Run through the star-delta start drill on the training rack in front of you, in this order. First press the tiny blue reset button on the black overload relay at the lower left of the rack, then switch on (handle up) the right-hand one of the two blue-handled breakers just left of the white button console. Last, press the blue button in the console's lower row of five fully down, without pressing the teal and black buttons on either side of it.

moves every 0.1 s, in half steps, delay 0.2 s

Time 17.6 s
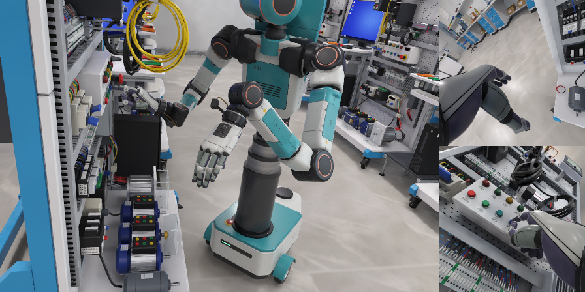C524 R420597540409527469474404491000t533578594i529610615m505529574r492526569l481528564e483607639 L502606450500600500556500583093t515510622i521397619m504395623r487394619l472398598e579610482

hold
R496500500499500497500
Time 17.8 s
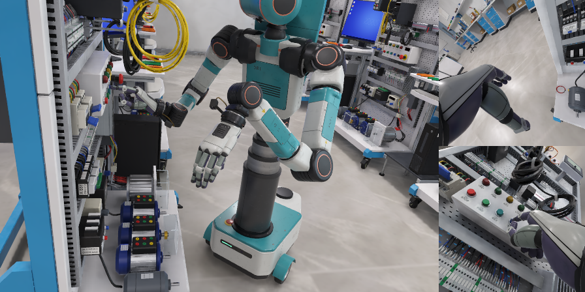C524 R419597540409527469475404491000t533578594i530611615m505529574r492526569l481528564e483607640 L502606450500600500556500583093t515510622i521397619m504395623r487394619l472398598e579610482

R497500497
Ri497499501
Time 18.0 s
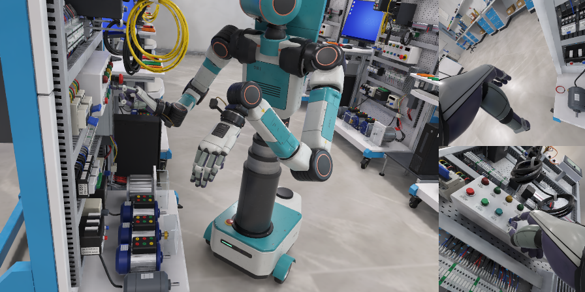C524 R419597541409527469475404491000t533578594i531611615m505529574r492526569l481528564e483607640 L502606450500600500557500582093t515510622i521397619m504395623r487394619l472398598e579610482

hold
R510500502e499498502
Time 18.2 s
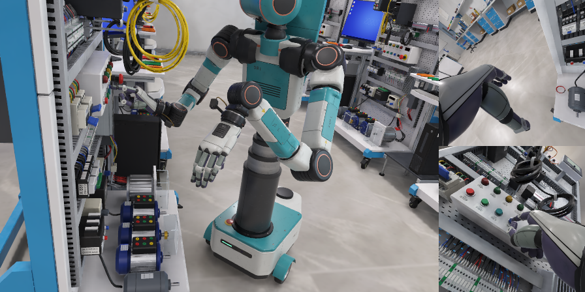C524 R419597540409527469475404492000t533578594i530611615m505529574r492526569l481528564e483607639 L502606450500600500556500583093t515510622i521397619m504395623r487394619l472398598e579610482

R532500506
R559500511
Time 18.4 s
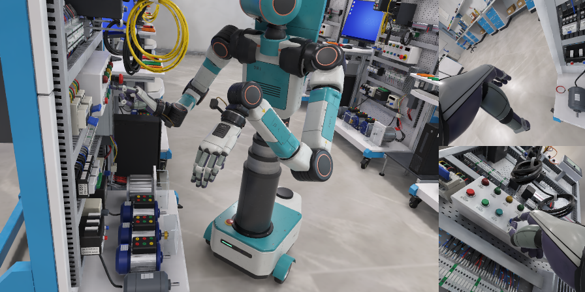C524 R420597540409527469475404492000t533578594i529611616m505529574r492526569l481528564e483607640 L502606450500600500556500583093t515510622i521397619m504395623r487394619l472398598e579610482

R580500516i501500500 L502498501
R580498516
